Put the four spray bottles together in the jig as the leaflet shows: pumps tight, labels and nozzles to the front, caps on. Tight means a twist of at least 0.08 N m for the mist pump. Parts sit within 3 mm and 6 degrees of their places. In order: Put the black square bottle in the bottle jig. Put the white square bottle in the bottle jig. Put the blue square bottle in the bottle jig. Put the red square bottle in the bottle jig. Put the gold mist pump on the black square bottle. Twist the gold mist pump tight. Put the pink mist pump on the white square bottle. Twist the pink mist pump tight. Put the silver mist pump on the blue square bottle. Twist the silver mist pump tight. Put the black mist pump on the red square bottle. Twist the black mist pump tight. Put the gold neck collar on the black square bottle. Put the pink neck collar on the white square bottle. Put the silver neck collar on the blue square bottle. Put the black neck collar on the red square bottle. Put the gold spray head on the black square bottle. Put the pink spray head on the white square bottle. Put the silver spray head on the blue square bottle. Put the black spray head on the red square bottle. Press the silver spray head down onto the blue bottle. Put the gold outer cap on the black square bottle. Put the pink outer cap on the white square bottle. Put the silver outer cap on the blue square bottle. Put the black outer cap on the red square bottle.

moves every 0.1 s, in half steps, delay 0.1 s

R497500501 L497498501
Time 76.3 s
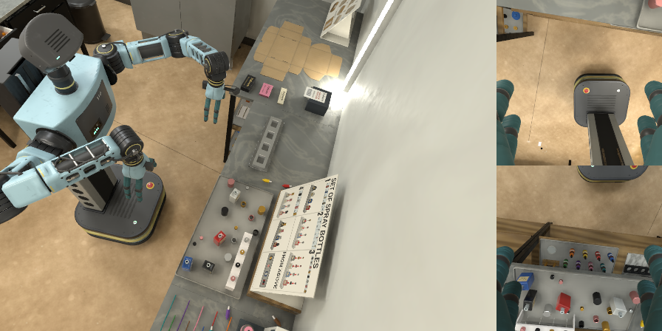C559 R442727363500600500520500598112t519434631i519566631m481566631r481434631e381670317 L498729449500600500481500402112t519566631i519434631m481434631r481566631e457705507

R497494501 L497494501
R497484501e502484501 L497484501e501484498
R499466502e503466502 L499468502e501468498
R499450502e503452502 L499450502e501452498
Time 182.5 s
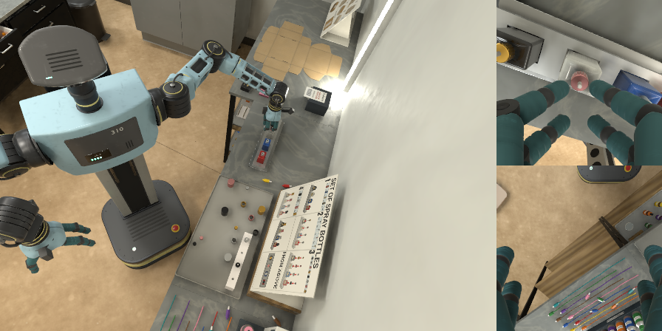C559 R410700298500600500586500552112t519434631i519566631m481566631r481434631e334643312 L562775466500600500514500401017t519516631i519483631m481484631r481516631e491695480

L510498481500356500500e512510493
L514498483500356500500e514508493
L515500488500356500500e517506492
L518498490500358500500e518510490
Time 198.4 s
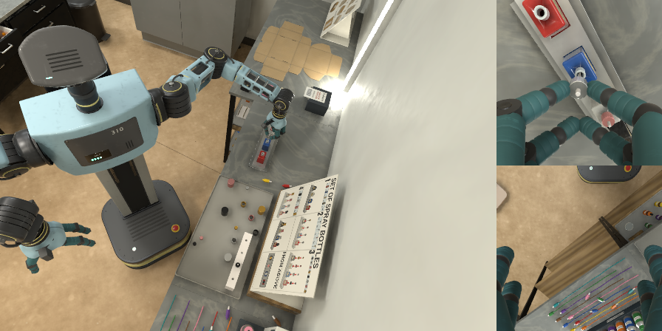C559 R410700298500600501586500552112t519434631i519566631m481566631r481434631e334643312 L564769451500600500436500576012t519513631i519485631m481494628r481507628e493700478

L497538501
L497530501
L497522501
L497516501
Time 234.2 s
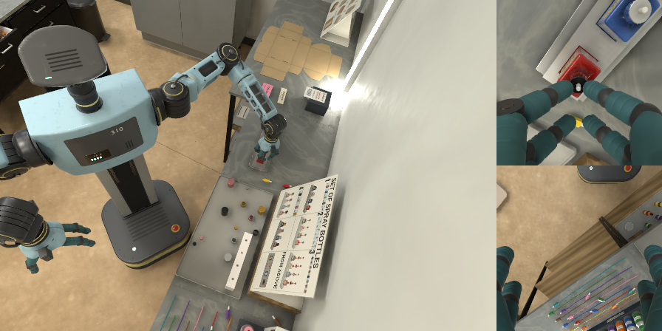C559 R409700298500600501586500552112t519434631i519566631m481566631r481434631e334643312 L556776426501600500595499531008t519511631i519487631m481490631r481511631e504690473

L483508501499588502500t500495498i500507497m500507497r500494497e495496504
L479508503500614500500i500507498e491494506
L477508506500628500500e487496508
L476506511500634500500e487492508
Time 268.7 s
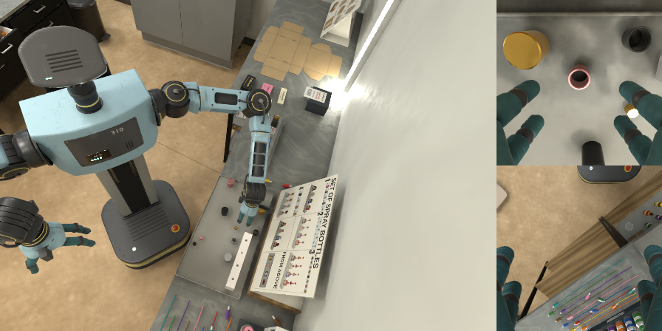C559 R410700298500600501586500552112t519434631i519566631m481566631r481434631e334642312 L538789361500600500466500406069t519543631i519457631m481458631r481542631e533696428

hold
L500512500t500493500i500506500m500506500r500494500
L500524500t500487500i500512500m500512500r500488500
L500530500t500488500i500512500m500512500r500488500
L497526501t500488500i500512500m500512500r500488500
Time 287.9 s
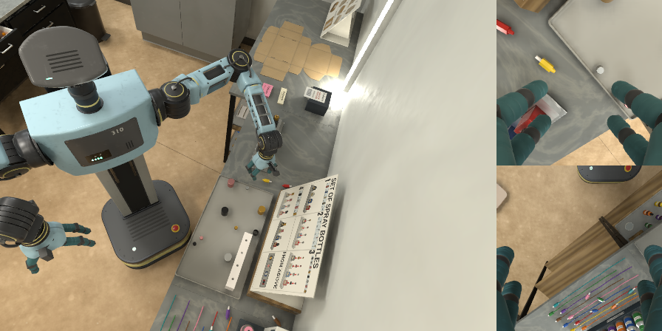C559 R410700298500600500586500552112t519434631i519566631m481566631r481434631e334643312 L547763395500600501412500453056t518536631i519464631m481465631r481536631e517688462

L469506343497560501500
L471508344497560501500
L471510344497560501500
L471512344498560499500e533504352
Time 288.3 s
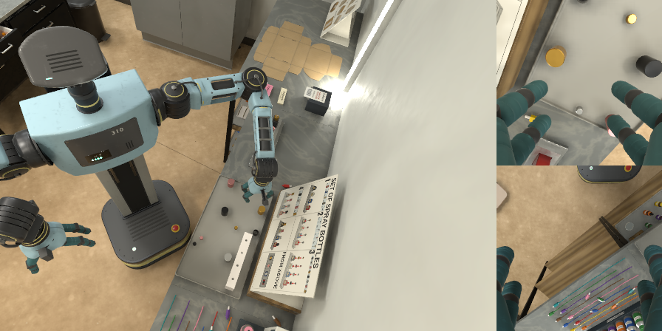C559 R410700298500600500586500552112t519434631i519566631m481566631r481434631e334643312 L543765368500600501401500486056t518536631i519464631m481465631r481536631e530689441

L472516350498558499500e519504352
L475520366498550499500e505506365
L479522390496542499500
L485526428496528499500
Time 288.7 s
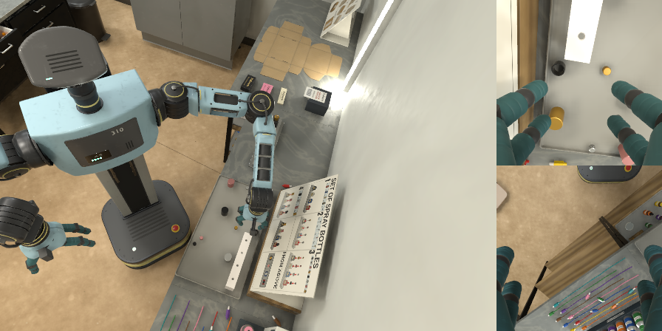C559 R410700298500600500586500552112t519434631i519566631m481566631r481434631e334643313 L538767343500600501402499520056t518536631i519464631m481465631r481536631e535690416

L493526464
L499520487498506499500
hold
hold
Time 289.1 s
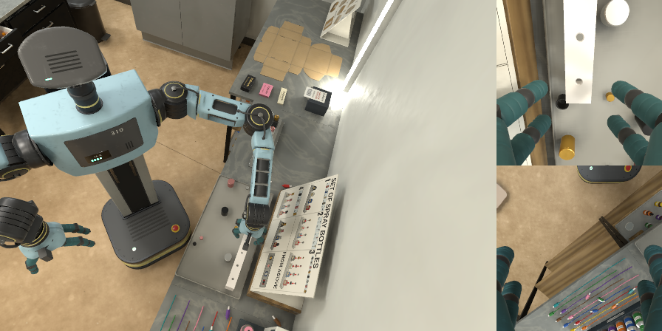C559 R409700298500600501586500552112t519434631i519566631m481566631r481434631e334643313 L537772334500600500405500532056t518536631i519464631m481465631r481536631e534692406

hold
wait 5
L501498503
hold
hold
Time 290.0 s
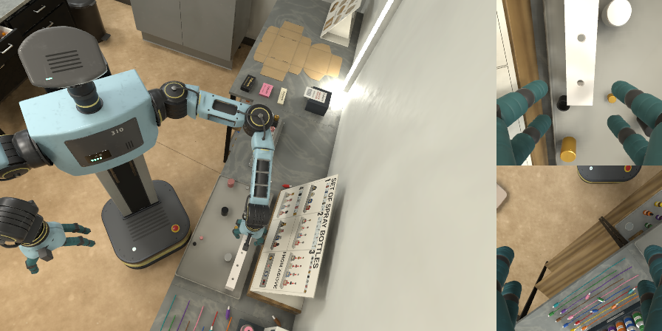C559 R409700298500600501586500552112t519434631i519566631m481566631r481434631e334643313 L537772333500600500405500532056t518536631i519464631m481465631r481536631e534692406

hold
L496512502t500495500i500505500m500505500r500495500
L494526501
L494540501t500495500i500505500m500505500r500495500
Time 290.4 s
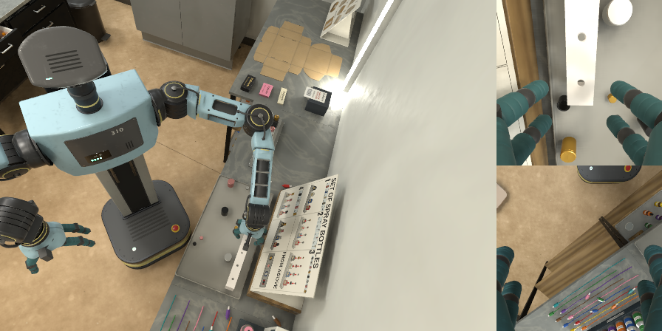C559 R409700298500600501586500552112t519434631i519566631m481566631r481434631e334643313 L537773334500600500405500532051t518534631i519466631m481466631r481534631e534692406

L496544499t500495500i500505500m500505500r500495500
L497540501t500495500i500505500m500505500r500495500
L499532502t500495500i500505500m500505500r500494500
L499520502t500495500i500505500m500505500r500494500
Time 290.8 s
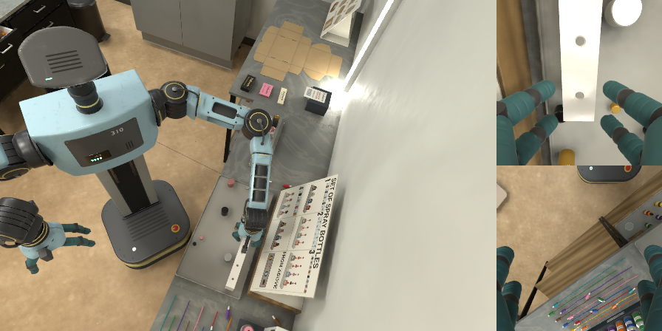C559 R410700298500600501586500552112t519434631i519566631m481566631r481434631e334643313 L536780333500600500405500532040t519528631i519472631m481472631r481528631e533695404

Lt500495500i500505500m500506500r500494500
Lt500495500i500505500m500506500r500494500
L499498502t500495500i500505500m500506500r500494500
Lt500499500i500501500m500502500r500498500
Lt500495498i500508498m500509497r500491497
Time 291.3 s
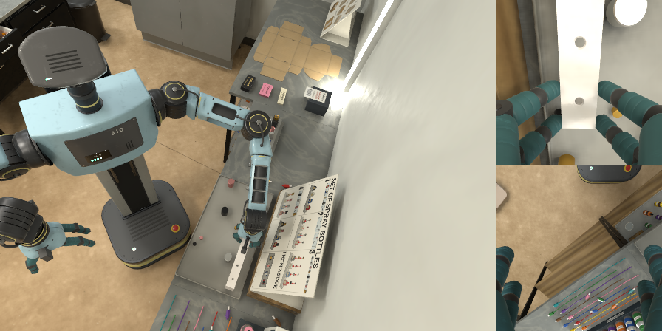C559 R409700298500600501586500552112t519434631i519566631m481566631r481434631e334643313 L536782333500600500405500532029t518522631i519477631m481477632r481522632e533696404

L493498503t500490497i500515495m500517494r500484494
L489498505t500487495i500521492m500522491r500479491
L480498508t500488496r500480492
L472498510
L471498512i500520493m500521492r500482493
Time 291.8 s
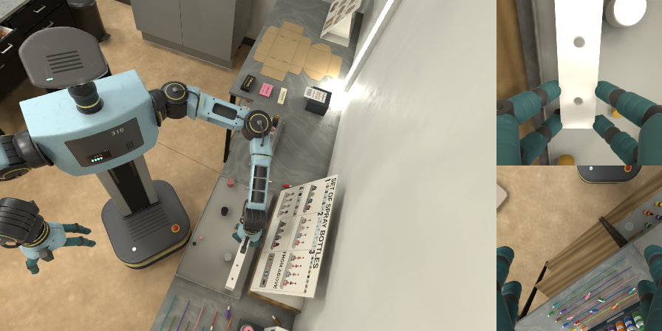C559 R410700298500600501586500552112t519434631i519566631m481566631r481434631e334643313 L536782334500600500405500532026t519520630i519478631m481477631r481520631e533696404

L475498510
Li500520492
hold
hold
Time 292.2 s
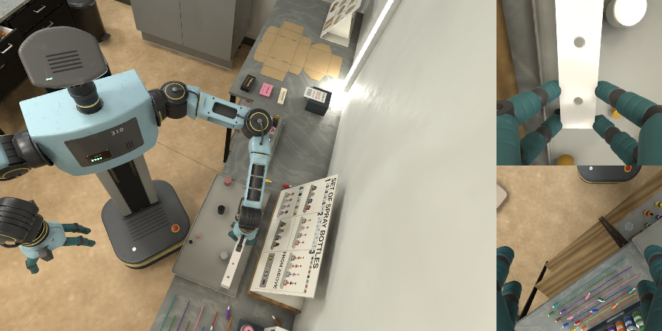C559 R410700298500600501586500552112t519434631i519566631m481566631r481434631e334643313 L532782335500600500405500532026t518520630i519478631m481477631r481520631e533696405

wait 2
Lt500495498i500510497m500511497r500491497
Lt500501500i500501500m500501500r500501500
Lt500502500i500498500m500498500r500502500
Lt500504500i500496500m500496500r500504500
Lt500507500i500494499m500495499r500508500
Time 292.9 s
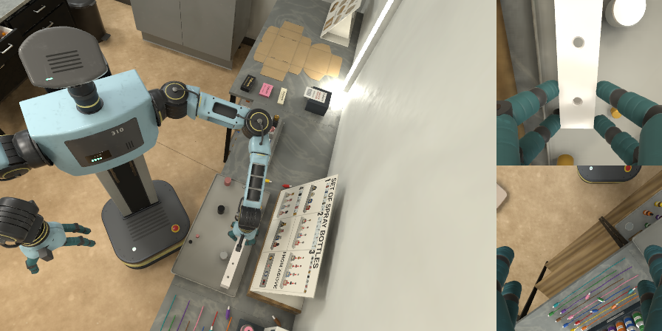C559 R410700298500600501586500552112t519434631i519566631m481566631r481434631e334643313 L532782335500600500405500532030t518522630i519475631m481475632r481521631e533696405

Lm500496499r500507500
Lt500504501i500497500
Li500500501m500499500
hold
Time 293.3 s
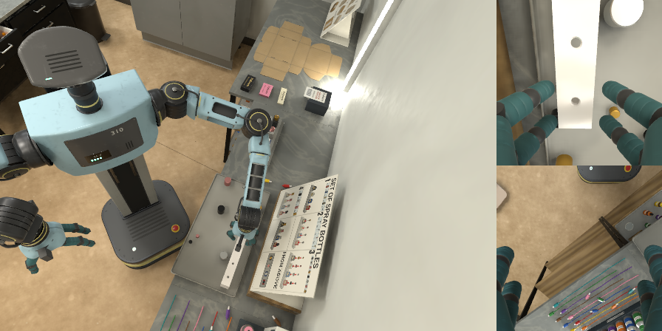C559 R409700298500600501586500552112t519434631i519566631m481566631r481434631e334643313 L532782335500600500405500532043t518529631i519470631m481470631r481529631e533696405

Li500501500m500501500
L497490501
L497478501
L503464507500496500500
L511456517500488500500
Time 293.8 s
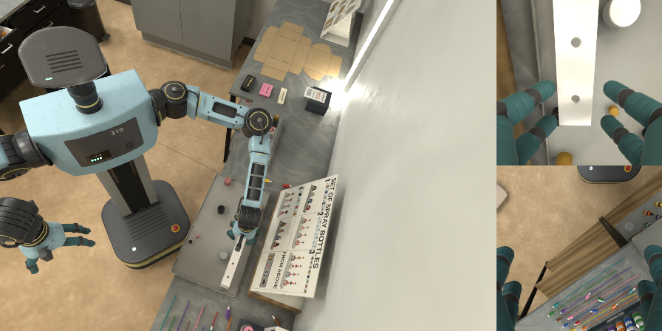C559 R409700298500600501586500552112t519434631i519566631m481566631r481434631e334643313 L531780335500600500405500532042t518529631i519471631m481471631r481529631e533696406

L527460539500472500500
L547474567500452500500
L555504580500444500500
L549540571500448500500
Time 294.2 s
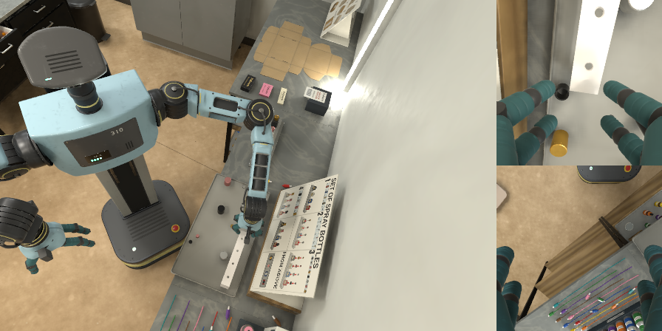C559 R409700298500600501586500552112t519434631i519566631m481566631r481434631e334643313 L537775342500600500401500514042t518529631i519471631m481471631r481529631e534693413

L535560549500464500500
L518560527501480498500e498514499
L507542512e499508490
L499522504e500500488
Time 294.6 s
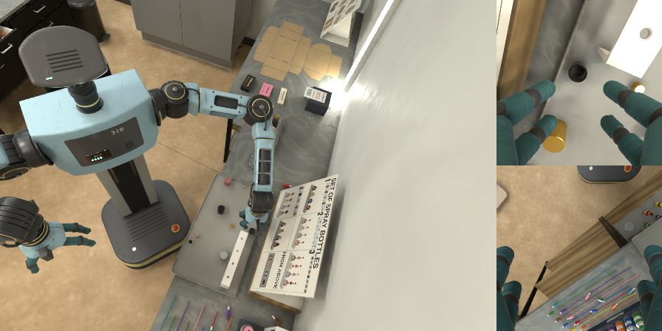C559 R410700298500600501586500552112t519434631i519566631m481566631r481434631e334643312 L543784350500600500400500494042t518529631i519471631m481471631r481529631e534695419

Le501498496
hold
hold
hold
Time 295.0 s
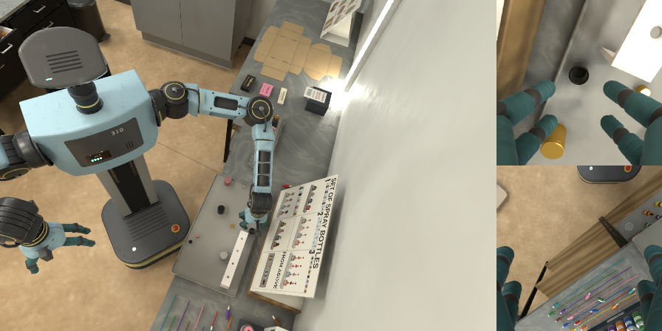C559 R409700298500600501586500552112t519434631i519566631m481566631r481434631e334643313 L543786350500600500400500493042t518529631i519471631m481471631r481529631e534695418

L500506500t500495500i500505500m500505500r500495500
L501514498
L499516497t500495500i500505500m500505500r500495500
L498512499t500497499
L500516500t500493498i500509498m500509498r500491498
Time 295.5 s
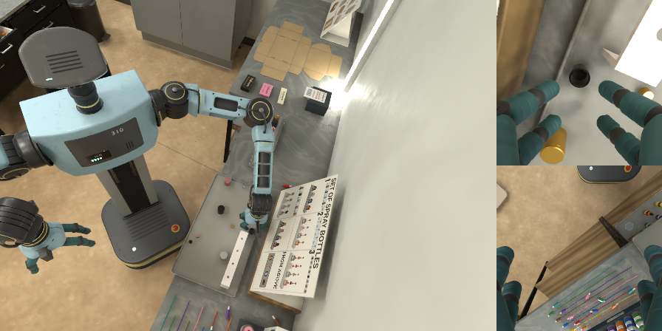C559 R410700298500600501586500552112t519434631i519566631m481566631r481434631e334643313 L543787350500600500400500493033t518524631i519475631m481475631r481525631e534696417

L499522502t500497499i500503499m500503499r500497499
L499522502t500501501i500500501m500500501r500500501
L497518501i500497501m500497501r500503501
L494510501
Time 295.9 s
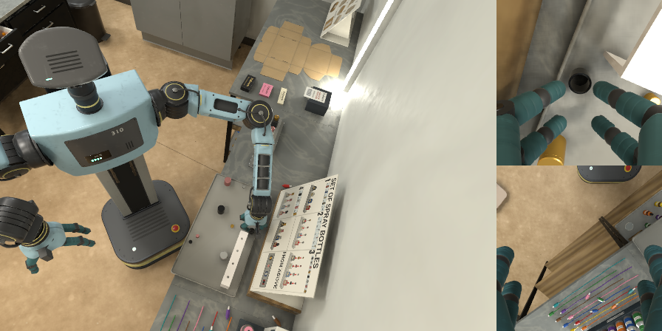C559 R410700298500600501586500552112t519434631i519566631m481566631r481434631e334643313 L543791350500600500400500493024t519520630i519480630m481480630r481520630e534697415

L492504502t500501500
L492502502
L490502501
L490506501
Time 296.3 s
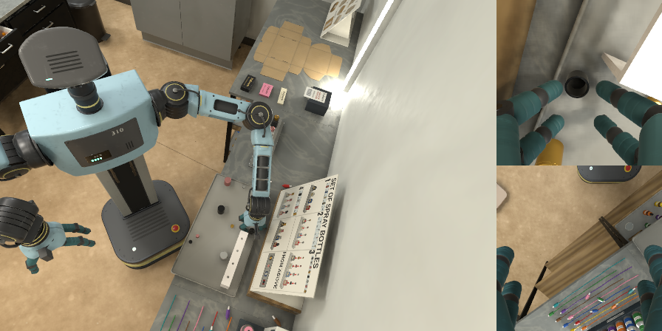C559 R410700298500600501586500552112t519434631i519566631m481566631r481434631e334643313 L542792350501600500400501493029t518522631i519478631m481478631r481522631e534697415

L490508501
L490508501
L490504501
L487500501
